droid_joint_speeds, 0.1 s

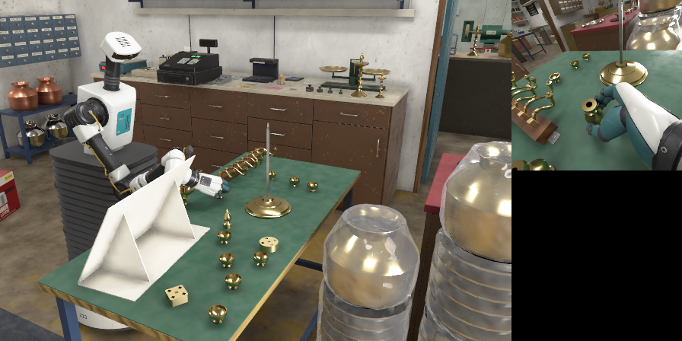R joints 40 -6 103 38 -88 22, 606 -31 41, -11 73 -67, 99 16 0, 32, tips 15 22 124, 24 70 125, 6 67 125, -10 41 57, -22 41 52. Torso joints 155. Base. Camera 1432 -1377 740, -41 83 -37, 90 44 -1

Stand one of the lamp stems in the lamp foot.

[0.08, 0.00, 0.10, -0.01, -0.14, 0.11, 0.82, 0.000, 0.000, 0.000, 0.000, 0.000, 0.000, 0.000, 0.000, 0.000, 0.000, 0.000, 0.000, 0.000, 0.000, 0.000, 0.000, 0.000, 0.000, 0.00]
